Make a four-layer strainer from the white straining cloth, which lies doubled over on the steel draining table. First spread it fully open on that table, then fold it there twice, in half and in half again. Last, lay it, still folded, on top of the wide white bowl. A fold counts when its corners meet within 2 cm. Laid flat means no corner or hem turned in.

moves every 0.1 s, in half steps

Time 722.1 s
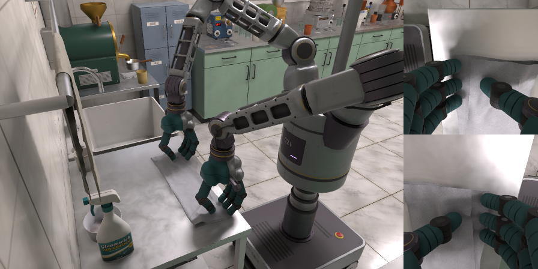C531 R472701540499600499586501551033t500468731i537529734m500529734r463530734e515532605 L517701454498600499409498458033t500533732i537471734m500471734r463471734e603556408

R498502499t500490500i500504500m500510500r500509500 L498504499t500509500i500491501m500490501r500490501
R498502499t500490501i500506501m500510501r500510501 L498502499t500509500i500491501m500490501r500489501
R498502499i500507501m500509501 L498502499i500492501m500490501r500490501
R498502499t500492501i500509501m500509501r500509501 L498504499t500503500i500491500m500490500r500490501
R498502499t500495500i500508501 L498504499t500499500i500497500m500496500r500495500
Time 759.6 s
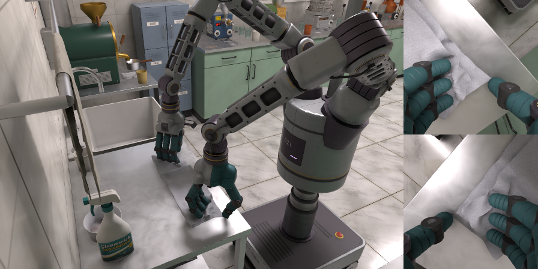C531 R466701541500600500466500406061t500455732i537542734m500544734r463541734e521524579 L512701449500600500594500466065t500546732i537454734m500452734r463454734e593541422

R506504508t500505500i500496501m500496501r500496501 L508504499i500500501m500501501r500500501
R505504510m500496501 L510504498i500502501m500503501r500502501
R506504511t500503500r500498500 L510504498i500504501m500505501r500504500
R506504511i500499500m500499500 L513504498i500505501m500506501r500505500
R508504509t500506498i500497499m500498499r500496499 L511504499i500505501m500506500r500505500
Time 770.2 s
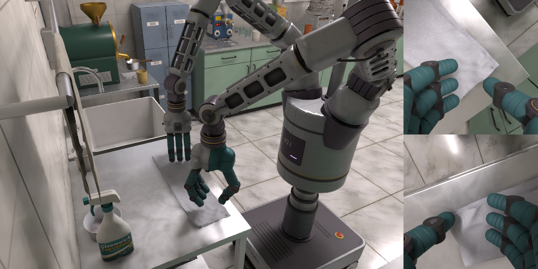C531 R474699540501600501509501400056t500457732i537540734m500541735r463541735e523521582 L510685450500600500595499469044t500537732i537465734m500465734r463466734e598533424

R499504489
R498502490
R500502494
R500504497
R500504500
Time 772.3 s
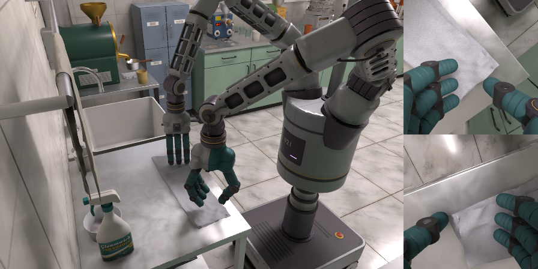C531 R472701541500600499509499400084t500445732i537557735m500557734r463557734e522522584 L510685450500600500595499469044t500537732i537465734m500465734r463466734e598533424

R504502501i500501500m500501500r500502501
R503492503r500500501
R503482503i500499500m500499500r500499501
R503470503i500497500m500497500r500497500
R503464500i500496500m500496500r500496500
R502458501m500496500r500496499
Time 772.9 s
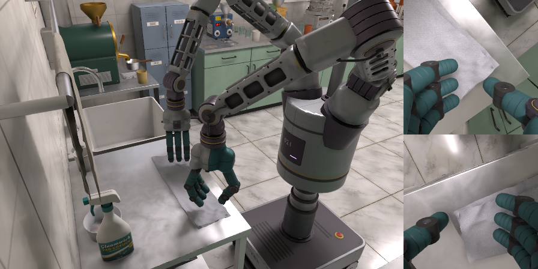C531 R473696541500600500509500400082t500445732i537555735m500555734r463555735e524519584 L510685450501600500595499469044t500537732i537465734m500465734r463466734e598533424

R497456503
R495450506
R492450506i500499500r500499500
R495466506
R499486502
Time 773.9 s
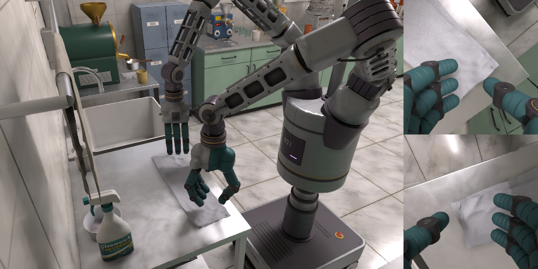C531 R472688539500600500513500401076t500447732i537551735m500550735r463551734e527515587 L510685450500600500595499469044t500537732i537465734m500465734r463466734e598533424

R508528475500484500500t500505500i500495500m500495500r500495500
R506524478499488502500t500505500i500495500m500495500r500495500
R507522482499490502500t500502500i500499500m500499500r500499500
R506520487499492502500t500505499i500497500m500497500r500498500
R506518490499494502500t500501500i500499500m500499500r500499500
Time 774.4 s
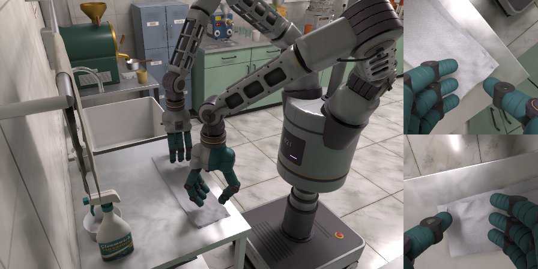C531 R473695534500600501524501403065t500452732i537545735m500545735r463545734e523520582 L510685450500600500595499469044t500537732i537465734m500465734r463466734e598532424

R504518495t500504500i500497500m500497500r500498500
R501516498499498502500t500500501i500499500m500499500
R502516501
R504516501t500499500
R503512503
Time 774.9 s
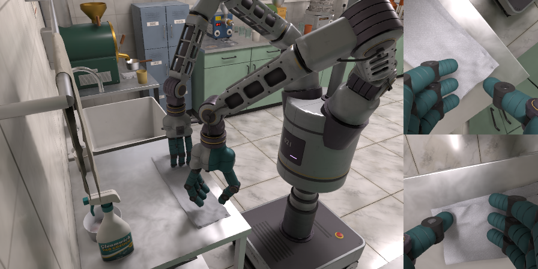C531 R473701533500600500526500403062t500453732i537543735m500543735r463544734e521524580 L510685450500600500595500469044t500537732i537465734m500465734r463466734e598532424

R502506501
R502506501m500501500
Ri500501500
R502506504
R500506506t500498500i500504500m500504501r500503501
R501504508t500497500m500505501r500504501
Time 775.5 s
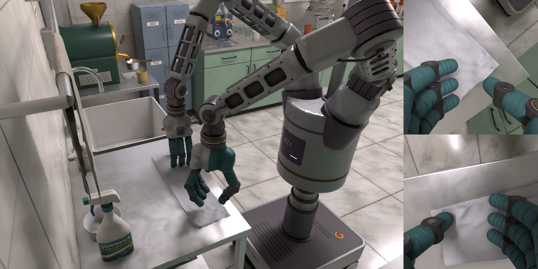C531 R473701533500600500526500403062t500454732i537544734m500544734r463544734e521524580 L510685450500600500595499469044t500537732i537465734m500465734r463466734e598533424

R499504510t500496500i500505500m500506501r500505501
R499506510t500494500i500506500m500507500r500506500
R499506510r500506500
R501504508t500491501i500507501m500508501r500508501
R501504508t500491501m500507501
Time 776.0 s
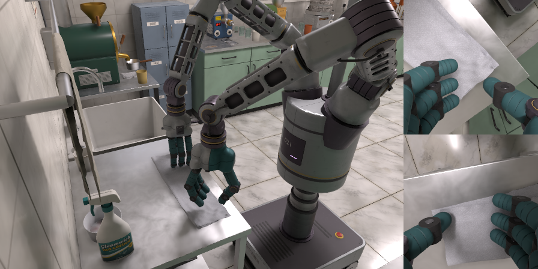C531 R473701535499600499526499404072t500450731i537551734m500550734r463550734e521524582 L510685450500600500595500469044t500537732i537465734m500465734r463466734e598533424

R501504508t500488501i500508501m500509501r500508501
R501506508
R501506508t500487501i500509500m500511500r500509500
Rr500508500
R502506504t500487500i500509500m500511500r500510500
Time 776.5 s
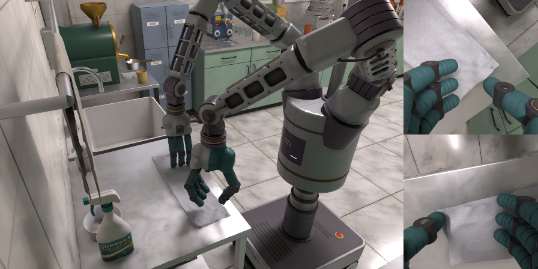C531 R472701536500600499526499404094t500437732i537559735m500560734r463559734e521524583 L510685450500600500595500469044t500537732i537465734m500465734r463466734e598533424

Rt500498500
Rt500503500i500505500
Rt500506500i500502500m500502501
Rt500506500m500499501r500501501
R503504500503500500500t500505500i500499500m500498501r500499501
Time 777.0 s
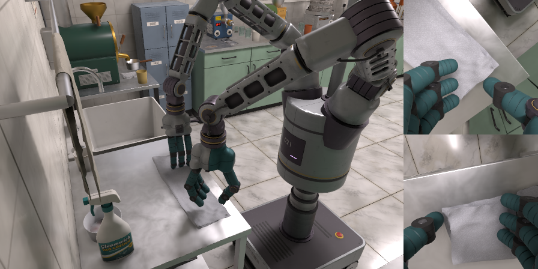C531 R472701537500600499526499403100t500437732i537564734m500565734r463564734e521524584 L510685450500600500595499469044t500537732i537465734m500465734r463466734e598533424

Ri500498500m500497500
Rt500503499i500496500m500497500r500498500
R504502501i500496500m500496500r500497500
R503494503i500496500m500496500r500496500
R503482503t500499500m500496500r500496500
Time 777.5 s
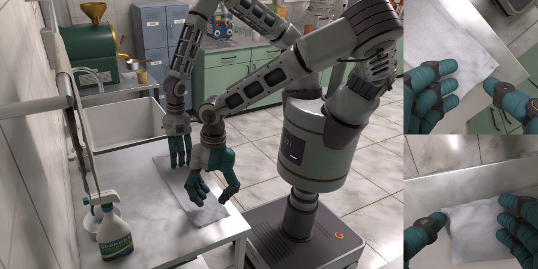C531 R472701537500600499526499403092t500441731i537560734m500560735r463561735e521523584 L510685450501600500595499469044t500537732i537465734m500465734r463466734e598533424

R502470501m500497500r500497500
R501462498
R499458502
R497456503
R495450506
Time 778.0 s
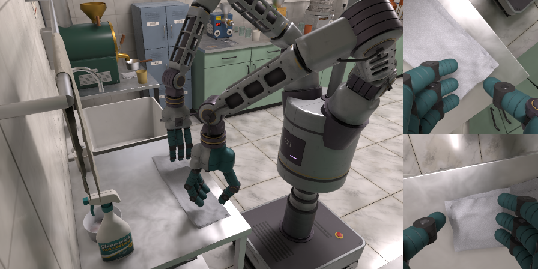C531 R472691537499600500526500403091t500440731i537559734m500559735r463559735e525518586 L510685450501600500595499469044t500537732i537465734m500465734r463466734e598533424

R495450506
R496466505
hold
hold
hold
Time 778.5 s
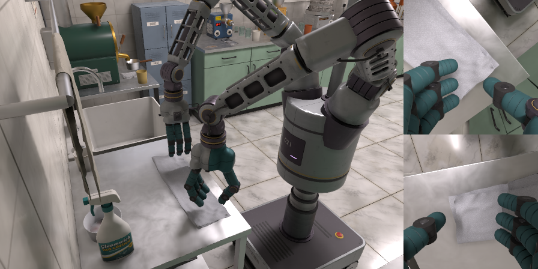C531 R471686537500600500526500403091t500440732i537559734m500559735r463559735e527515588 L510685450501600500595499469044t500537732i537465734m500465734r463466734e598533424

R503484497501516498500t500502500i500497500m500497500r500497500 L503478500500496500500t500498500i500502500m500502500r500502500
R502472494501530498500t500508500i500492500m500492500r500492500 L506458500500492500500i500501500m500501500r500501500
R504464490503536500500t500512500i500488500m500488500r500488500 L508448497501490498500t500495499i500502500m500502500r500502500
R504468490504536498500t500512500i500488500m500488500r500488500 L514452493500488497500t500499500i500500501m500500501r500501500
R502470486504538498500t500512500i500488500m500488500r500488500 L515456486500488497500t500497499i500502500m500502500r500502500
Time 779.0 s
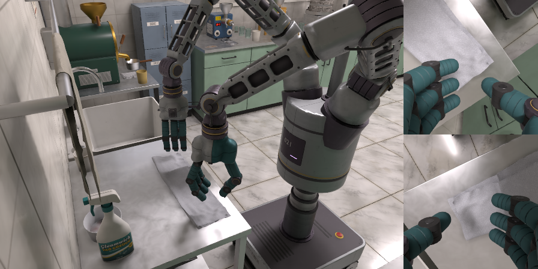C531 R471679535501600501498501400068t500451732i537547734m500546735r463547735e530512585 L512675449501600500597499477040t500534731i537467735m500466735r463467734e602527426

R502472489503538497500t500501500i500499500m500499500r500499500 L517456486501488496500t500501500i500501500m500501500r500500501
R503472487501536498500t500503500i500499500m500498500r500498500 L522456484503488497500r500500501
R503472487501534498500t500502500i500498500m500498500r500497500 L523456483501488498500t500502501r500499500e522488496
R505472485504534498500t500505500i500495500m500495500r500495500 L524458481500488497500
R505474485504536498500t500505500i500495500m500495500r500495500 L526460480501488496500
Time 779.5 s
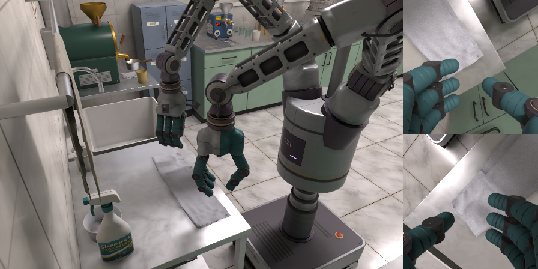C531 R472672531504600503465504407056t500456732i537541734m500541735r463541735e533509581 L517664444502600501599498488040t500536732i537468735m500467735r463467735e610520426

R503478484503536497500t500501500i500500501m500499500r500499500 L527460478501488496500
R505480485503536497500t500504499i500498499m500498499r500497499 L528460477501486496500
R503480484503536500500t500502500i500498500m500499500r500498500 L531460477500486497500
R503480484503536500500 L534462474500486497500
R506482484503536500500t500505499i500497500m500497500r500497500 L540462469501486498500
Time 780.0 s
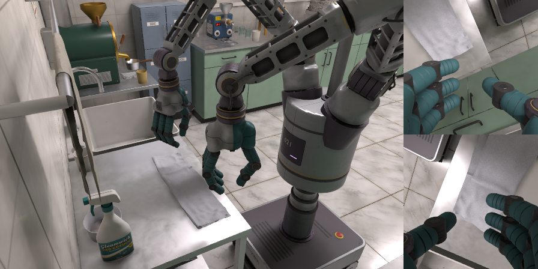C531 R472668527506600503435506424051t500459731i537539734m500538734r463538735e536508575 L525655437504600502600496501040t500536732i537468735m500467735r463467735e619513428

R507484482502536501500t500500501i500499500m500499500r500500501 L548462460500484500500
R507484480502534501500r500501500 L562462450500482500500e557476502
R506484478502534501500t500498501r500501500 L575460441498482499500e564474505
R507484477502534501500 L582462436500482500500e567470511
R506486478500532503500 L585462433500482500500e565470514
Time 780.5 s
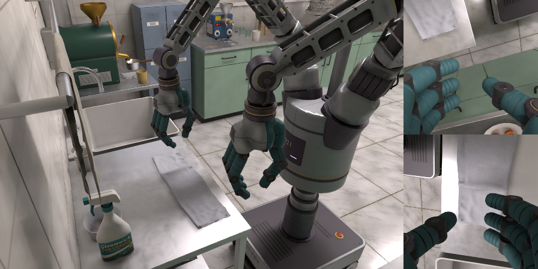C531 R474664521506600503414507450050t500460732i537538734m500537734r463538735e539507570 L543646422501600502599498517040t500536732i537468735m500467735r463467735e637504431

R506488478500530503500 L586464432498482499500e561472516
R507490480502530501500 L586466432498482499500e555476519
R507488477502532501500 L586468432498482499500e550478522
R507488477500532503500 L586468432498482499500e544482522
R507488477500532503500 L585470433498482499500
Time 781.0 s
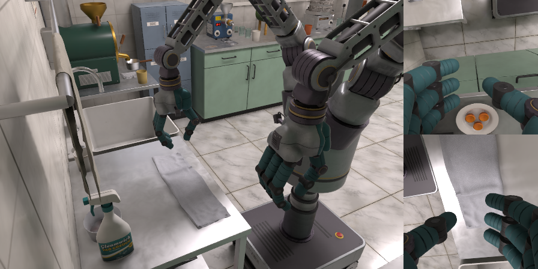C531 R475662514505600502403506477050t500460732i537538734m500537734r463538735e542506564 L564638403499600501594500533040t500536732i537468735m500467735r463467735e654495439

R508490475502534501500 L581472438498484499500
R507490477502536501500 L570474447498486499500
R508492475502536501500 L555480458498490496500
R507494480503536503500 L536486473498494496500
R507494480500536503500 L520490486497496497500
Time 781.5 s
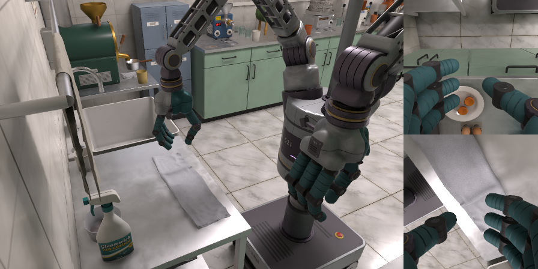C531 R477661507505600503401505512050t500460732i537538734m500537734r463538735e546506556 L579633390499600501591501542040t500536732i537468735m500467735r463467735e662491444

R507494482500536503500 L510494495
R509494484500536503500
R509496481500534503500
R509496481500536503500
R507496482500536503500 L502496504
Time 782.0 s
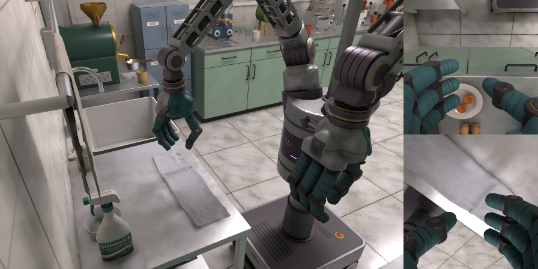C531 R478660502504600502411503545050t500460732i537538734m500537734r463538735e550506550 L579633390500600500591500542040t500536732i537468735m500467735r463467735e662491445

R507494482499536504500
R507496482499534504500
R509496484500536503500
R509496484499536502500
R507496482499536502500
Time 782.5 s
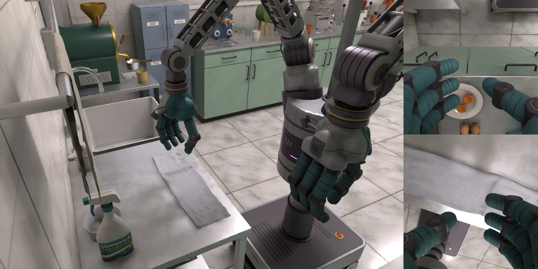C531 R480660497502600500431501572050t500460732i537538734m500537734r463538735e555506544 L580633390500600500591500542040t500536732i537468735m500467735r463467735e662491445

R509496484500536503500
R507496485500536503500e523510462
R509496484500534503500e523510464
R508496488500532503500
R505498494500520503500
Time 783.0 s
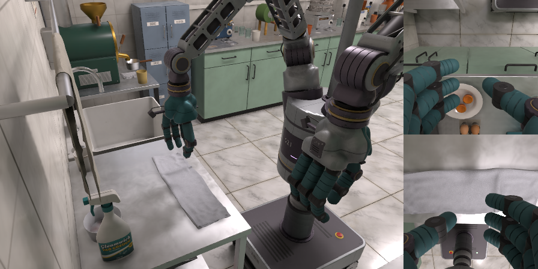C531 R482659492500600500457500590050t500460732i537538734m500537734r463538735e561507536 L580633390500600500591500542040t500536732i537468735m500467735r463467735e662491445

hold
R500498503500500500500
hold
hold
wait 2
R502496504
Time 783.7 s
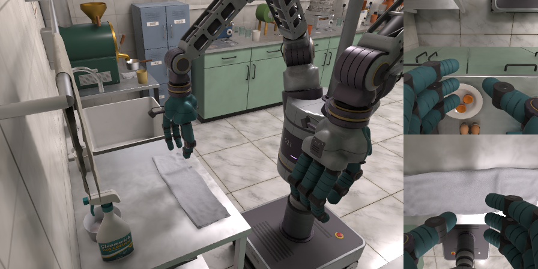C531 R482660492500600500458500591050t500460732i537538734m500537734r463538735e561507535 L580633390500600500591500542040t500536732i537468735m500467735r463467735e662491445

L500496506
R502496504
hold
hold
hold
R500540503500498500500
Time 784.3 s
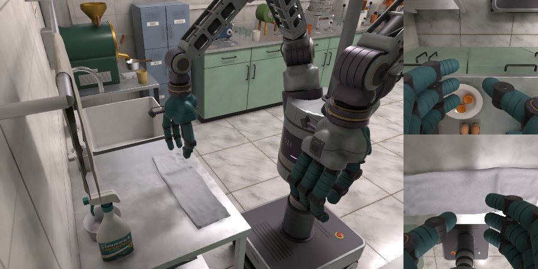C531 R482660492500600500457500590050t500460732i537538734m500537734r463538735e562507536 L580633390500600500591500542040t500536732i537468735m500467735r463467735e662491445

R500584503
R500606506498496499500
R499594504497496500500
R502582504
R503572503497498503500
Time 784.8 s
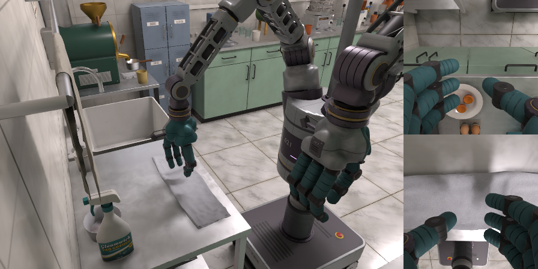C531 R481685492501600500455500589050t500460732i537538734m500537734r463537735e552519529 L579633390500600499591500542040t500536732i537468735m500467735r463467735e662491445

R503562503
R502554504497498503500
R500542503497498500500
R500534503
R500526503
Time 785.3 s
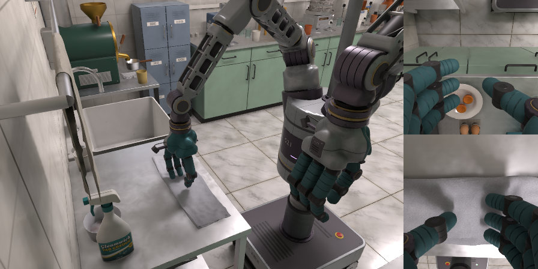C531 R481698492501600500454501589050t500460732i537538734m500537734r463537735e547527526 L580633390500600500591500542040t500536732i537468735m500467735r463467735e662491445

R503522503
R503516503
R500510503
hold
hold
Ri500501501r500501500
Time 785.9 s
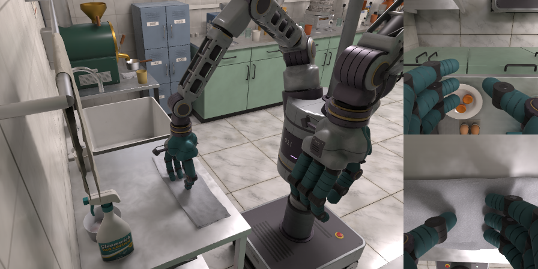C531 R481701492500600499454501589049t500460732i537537734m500537734r463537734e546529526 L580633390500600500591500542040t500536732i537468735m500467735r463467735e662491445

Rm500501501
hold
hold
Rt500505500i500496501m500496501r500496501
Rm500495500r500496500
Rt500505500i500495500m500495500r500495500
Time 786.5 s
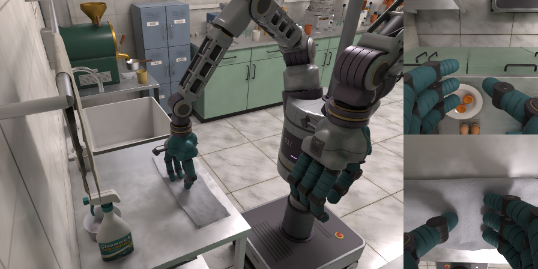C531 R481701492500600500454500589042t500463732i537534735m500533735r463534735e546529526 L580633390500600500591500542040t500536732i537468735m500467735r463467735e662491445

Rt500505500i500495500m500495500r500495500
Rt500505500i500495500m500495500r500495500
Rt500505500i500496500m500495500r500495500
Rt500504500i500496500m500496500r500495500
Rt500504500i500496500m500496500r500496500
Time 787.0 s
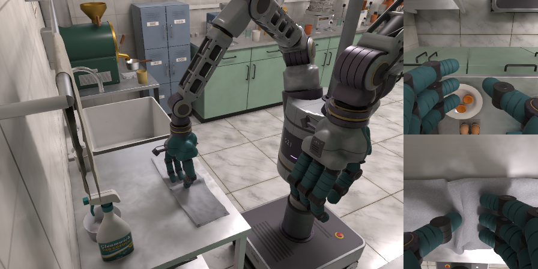C531 R481701492500600499454501589029t500469731i537527734m500526734r463527734e546529526 L580633390500600500591500542040t500536732i537468735m500467735r463467735e662491445

Rt500504500m500496500r500496500
Rt500504501i500497501m500496501r500496501
Rt500504501i500497501m500496501r500496501
Rt500504500i500497500m500496500r500496500
Rt500505500i500496500m500495500r500495500
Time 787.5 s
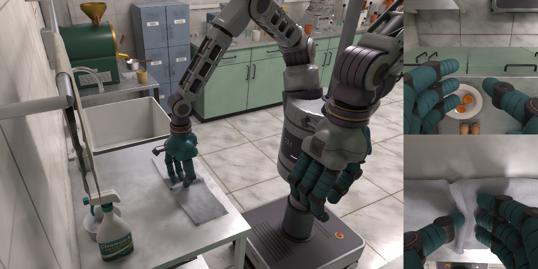C531 R481701492500600499454501589017t500475732i537522734m500520734r463521735e546529526 L580633390500600500591500542040t500536732i537468735m500467735r463467735e662491445

Rt500505500i500496500m500495500r500495500
Rm500496500r500495500
Rt500504500i500496500m500496500r500495500
Rt500504500m500496500r500495500
Ri500496500m500496500r500496500
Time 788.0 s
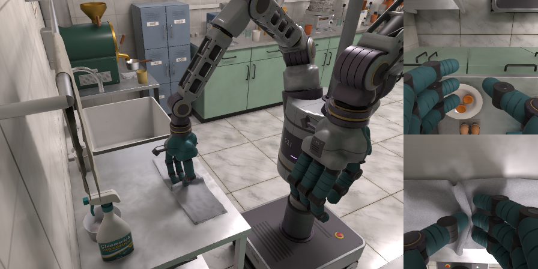C531 R481701492501600499454501589004t500482731i537516734m500514734r463513734e545529526 L580633390500600500591500542040t500536732i537468735m500467735r463467735e662491445

Rt500503501i500497501m500496501r500496501
Rt500503501i500497501m500496501r500496501
Rt500503500i500497500m500496500r500495500
Rt500499500i500495500m500499500r500495500
R503508503i500495500
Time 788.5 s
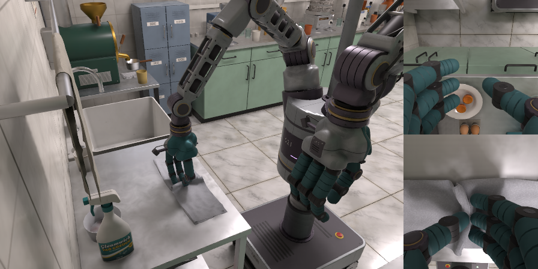C531 R481701492501600499454501589000t500483732i537511734m500511735r463507735e545529526 L580633390500600500591500542040t500536732i537468735m500467735r463467735e662491445

hold
Ri500495500
Rt500503499i500500499m500498499r500498499
Rt500507498i500499499m500496499r500496499
Rt500511496i500497498m500494498r500494498
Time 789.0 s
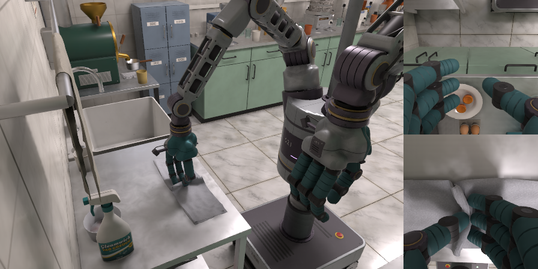C531 R481701492501600499454501589000t500483731i537507734m500511735r463503734e545529526 L580633390500600500591500542040t500536732i537468735m500467735r463467735e662491445

Ri500497499r500495498
hold
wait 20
R502500504
R502492504
R502482504
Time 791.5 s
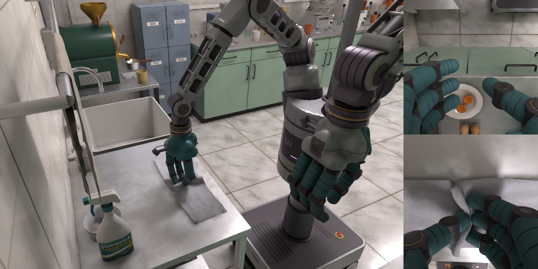C531 R481701492501600499454501589000t500484731i537505733m500512735r463500733e546528526 L580633390500600500591500542040t500536732i537468735m500467735r463467735e662491445

R503470503
R503456503m500492497
R503448503
R500438503
R500438503
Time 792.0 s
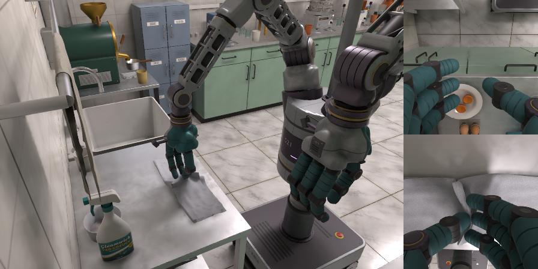C531 R482690492500600499454501589000t500485731i537504733m500512735r463500733e550521529 L580633390500600500591500542040t500536732i537468735m500467735r463467735e662491445

R500458503
hold
R499498502i500499500
hold
hold
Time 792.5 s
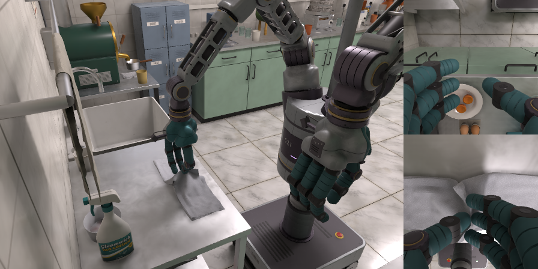C531 R481685492501600499454501589000t500485731i537504733m500513735r463500733e552519530 L579633390500600500591500542040t500536732i537468735m500467735r463467735e662491445

hold
hold
hold
hold
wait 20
R502476504
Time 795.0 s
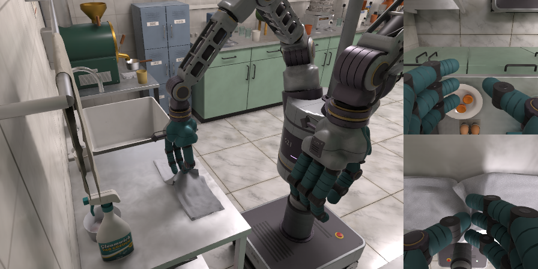C531 R481685492501600499454501589000t500486731i537504733m500513735r463500733e552519530 L580633390500600500591500542040t500536732i537468735m500467735r463467735e662491445

R502454504
R502442501
R503444503
R502446501
R499450502
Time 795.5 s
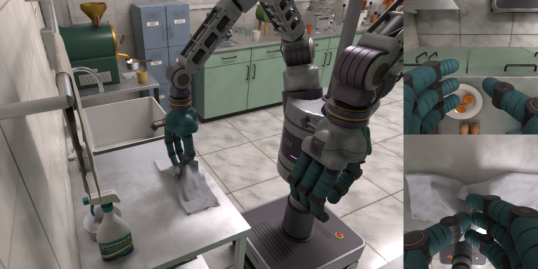C531 R482672492500600499454501589000t500486731i537504733m500513735r463500733e556512534 L580633390500600500591500542040t500536732i537468735m500467735r463467735e662491445

R500468503
R500486503
hold
hold
hold
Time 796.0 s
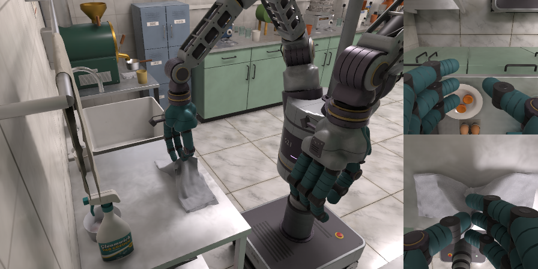C531 R481668492501600499454501589000t500486731i537504733m500513735r463500733e557510535 L579633390500600500591500542040t500536732i537468735m500467735r463467735e662491445

hold
hold
hold
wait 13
R500528503 L493496508500490500500
R500558503 L485496514500480500500
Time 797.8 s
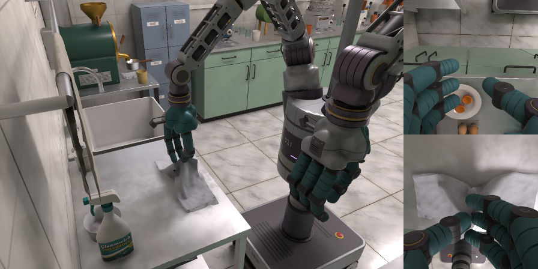C531 R482672492501600499454501589000t500486731i537504733m500513735r463500732e557511534 L579633391500600500589500547040t500536732i537468735m500467735r463467735e662491445

R502574504 L479496519500476500500
R499568504 L476496519500476500500
R503558503 L477496520500476500500
R503550503 L476496522500474500500
R502540504 L473496522502474501500
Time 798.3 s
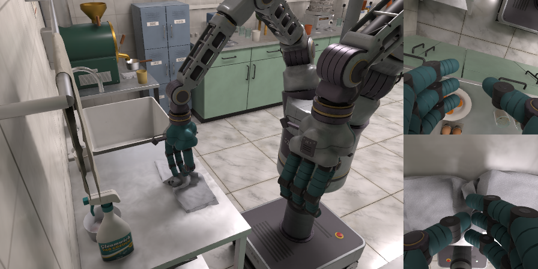C531 R482689492501600500454501589000t500486731i537504733m500513735r463500732e550521529 L572633395501600500575500566040t500536732i537468735m500467735r463467735e659492444

R502530504 L470496522500474503500
R502516504 L470496522499472502500
L471496525500470500500t500497500i500503500m500503500r500503500
R500498503t500503498i500505501m500496498r500506501 L468498525500470500500t500491500i500508500m500508500r500509500
Rt500494500i500514502m500504499r500516502 L465502525500470503500t500488500i500512500m500512500r500512500
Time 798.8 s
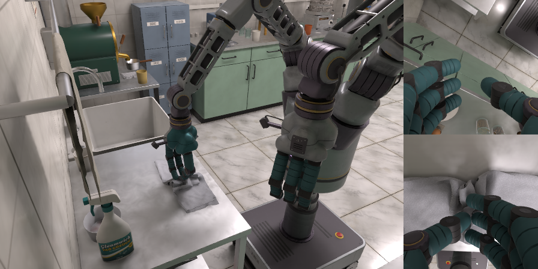C531 R481693492501600499454501589000t500486731i537506733m500513735r463502733e549523528 L564633401501600500554500584031t500531732i537472735m500472735r463472735e655493442

Rt500488501i500519502m500510499r500517501 L461506527500468503500t500498500i500501500m500501500r500501500
Rt500487501m500511499r500519501 L459506528500466500500t500495498i500503499m500503499r500502499
Rt500492501i500509500m500508500r500512501 L458508530500466500500t500496500i500504500m500504500r500504500e469516478
L457508531499466502500t500496500i500503500m500503500r500503500e470516479
L457510534500466503500t500495498i500503499m500503499r500503499
